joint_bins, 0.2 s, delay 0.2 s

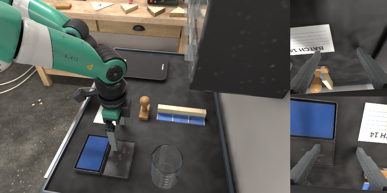R joints -39 29 26 0 -55 39, 274 20 22, 0 0 -100, 0 100 0, 80. L joints 0 -20 81 0 -33 0, 238 200 24, 48 0 -88, 0 100 0, 80. Torso joints 639. Camera 394 -286 491, -10 71 -70, 99 15 1

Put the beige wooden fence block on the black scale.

128 128 128 128 128 128 255 127 133 130 120 124 138 191 128
